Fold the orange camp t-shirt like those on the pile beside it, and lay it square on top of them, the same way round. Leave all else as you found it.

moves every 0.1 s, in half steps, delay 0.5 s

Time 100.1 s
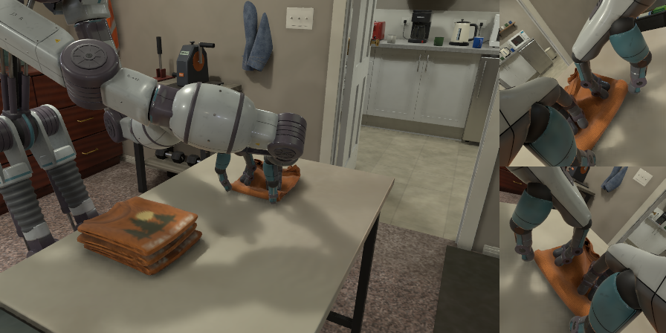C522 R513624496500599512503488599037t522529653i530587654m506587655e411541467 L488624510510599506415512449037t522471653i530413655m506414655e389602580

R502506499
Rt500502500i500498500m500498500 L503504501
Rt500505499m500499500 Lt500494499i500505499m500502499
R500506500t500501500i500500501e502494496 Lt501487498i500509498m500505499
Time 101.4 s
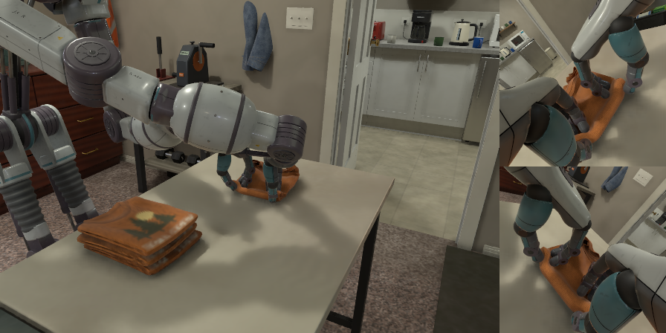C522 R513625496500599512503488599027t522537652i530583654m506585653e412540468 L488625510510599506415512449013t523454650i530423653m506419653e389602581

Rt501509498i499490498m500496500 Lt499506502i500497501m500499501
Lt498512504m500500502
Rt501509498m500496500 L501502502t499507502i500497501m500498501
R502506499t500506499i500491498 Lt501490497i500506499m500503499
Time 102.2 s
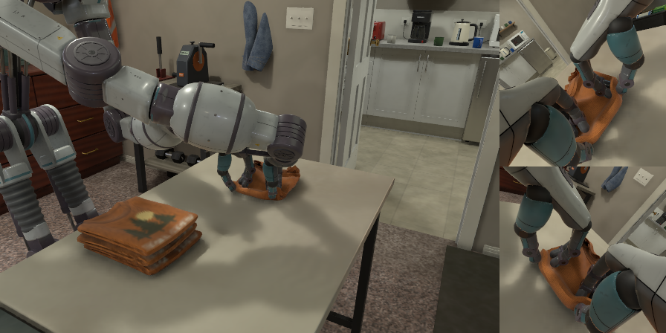C522 R513624497500599512503488599005t523549650i529574653m506576653e412540468 L488625510510599506415512449017t522458652i530422653m506420654e389602581

Rt500505499i500494499m500498500 L503502501t502482493i500514495m501506498
Rt501514495i500489496m501495498 Lt502479491i499517494m501507497
R501508502t502524490i500483493m501492497 L503504501m500507498
Rt503526489i499481492m501491497 L503504501t502478490i499518493m500507497
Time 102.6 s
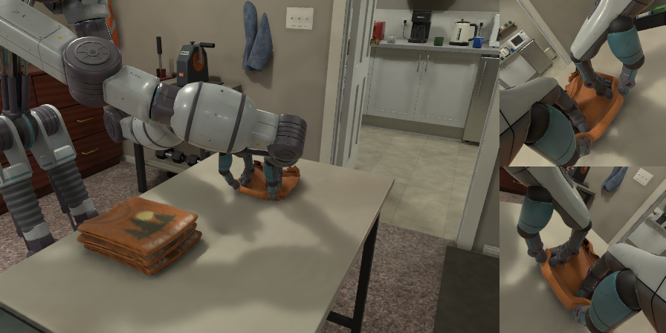C522 R513624497500599512503488599007t522547651i530573654m506575653e412540468 L488625510510599506415512449003t523449650i530427653m506425653e389602581

L504504502m500507498
R500506500m500492497 Lt502477490i500519493m500507498
Rt503525489i500481492
R501508502i500480492m500491496 L504504502t502476490m500508497
Lt502475489i499519492
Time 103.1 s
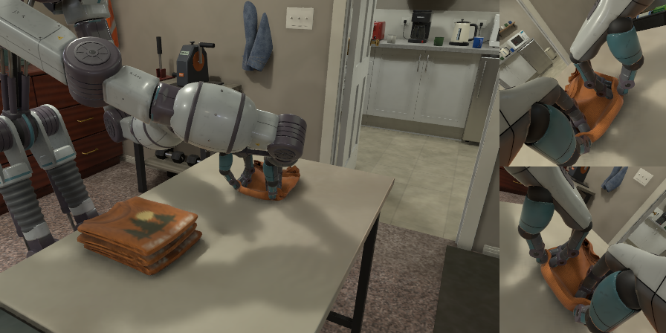C522 R513624497500599512503488599005t523548651i530572654m506574653e412540468 L489625510510599506415512449001t523448650i530427653m506427652e390602581

hold
Rt503526489m500491497 Li499520492m501507497
hold
Ri500480492
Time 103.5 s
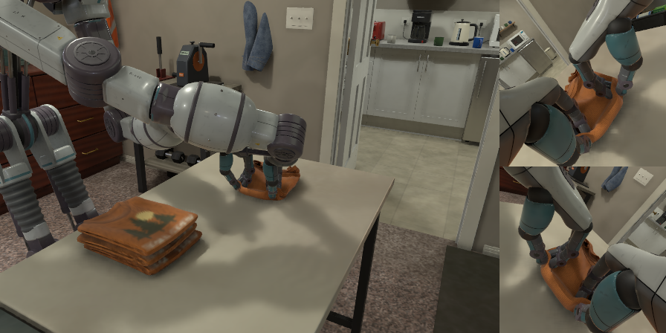C522 R513624497500599512503488599003t522549651i529572653m506573653e412540468 L489625510510599506415512449000t523448650i530428653m506428653e390602581

Ri500479492m501491496
Rt503527489
Lt502474488
Rt503528488m500490496
R500504500i500479491 L503500501
R501496502 L503492501
R501486502i500478491m501490496 L503482501
R504478502 L503474501
R503472501 L502470503
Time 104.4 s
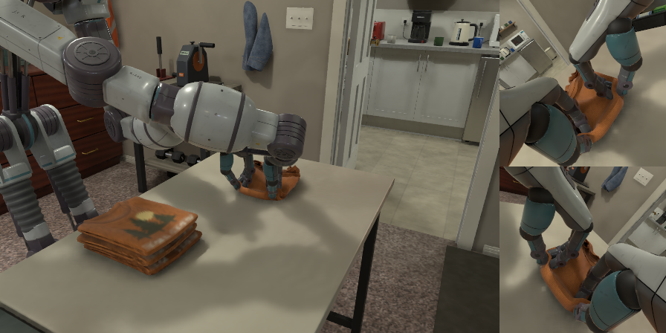C522 R513624497500599512503488599002t522549652i529571654m506572653e412540468 L489625511510599506415512449000t524448651i531428654m506430652e390602581

R501470504t502529488 L499468503
R501468504 L501466504
R501466504t502529487m501489495 L501464502m500507498e514496500
R501462502i497478491 L502460503i498521492
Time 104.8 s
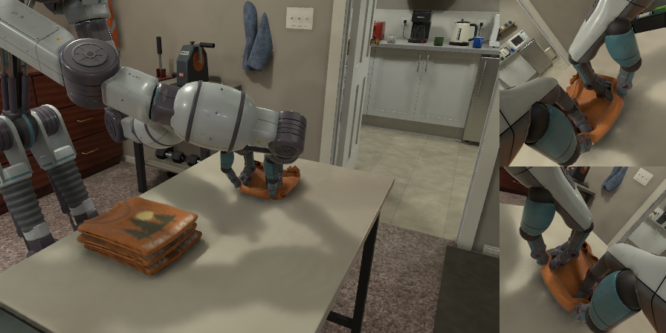C522 R513622498500599512503488599002t523549652i531571654m505572654e411540466 L489623511510599506415512449000t524448651i531428654m506430652e390602581

R502460503 L502460506
R503454505 L503454508t501474488
R502450506t503530487 L503450508t501473488i497521491m501506497
R501448509e499480477 L503448508
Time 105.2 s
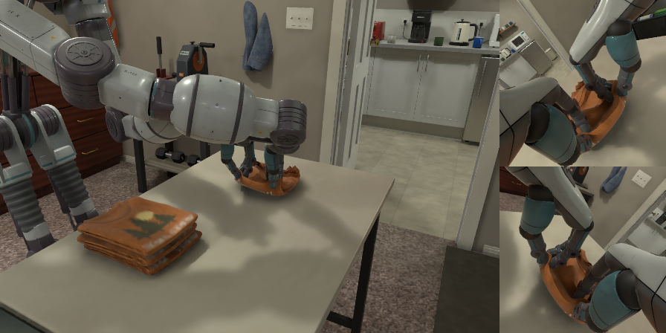C522 R513617498500599512504488599002t523549652i532570654m506572654e410539462 L489617511510599506415512449000t524448651i532428654m506431652e391601580

R501446509 L503446508i497522491
R503444508m500488495 L503444508500502500500e525490497
R501440509503502501500i498477490 L502440511e529488500
R500440510503504501500 L502438513501504502500
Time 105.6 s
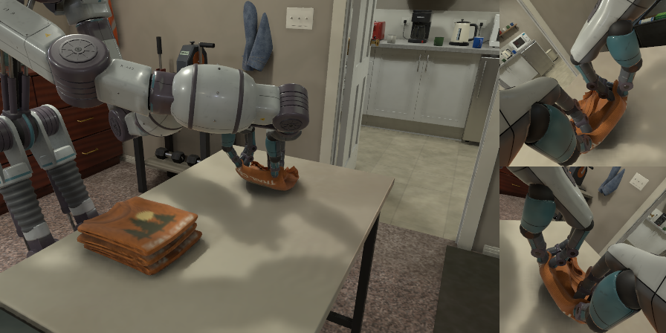C522 R514607499500599511504489599002t523549652i531570655m506572654e409537458 L490607512510599506415512449000t524448651i532429654m505433652e394600579

R498438508500504500500 L501438512501504502500
R499436506500504500500 L501436509500504500500
R498436504500506500500t503531486 L500438510500504500500
R494440502501508502500 L500440510501506502500e513490484
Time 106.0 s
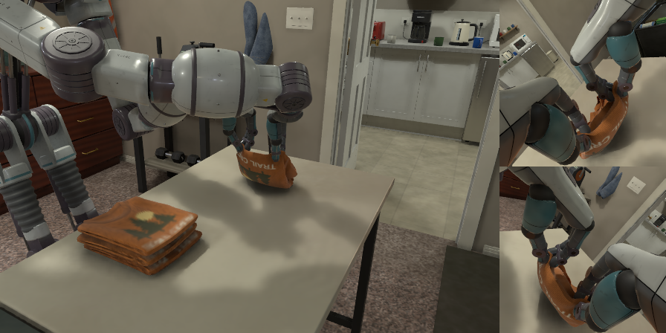C522 R515596500500599511504489599002t523549652i531570655m506572654e409534454 L491595514510599506414512450000t523447651i529428655m506433652e398598578

R491442501500508500500 L497442509501508502500e501492470
R489442495502510499500 L493444505501510502500e492494464
R484450491502510499500m501488495 L489450502500512500500e492496467
R480452485501512502500e475486454 L489452498502514499500e494496470
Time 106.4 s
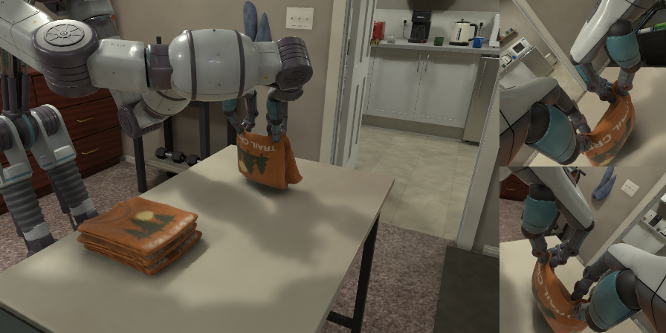C522 R514583502501599512507488599000t523549652i536567654m505571654e408530449 L491583516511599505413512452000t523447651i529428655m506433652e404596577

R476456483501514502500 L487456495502514499500e496496476
R473462478501516502500 L483462490500516500500e498494480
R467468474502518499500 L480466485500518500500e498496482
R464472469500518500500 L478472481500518500500e497498485
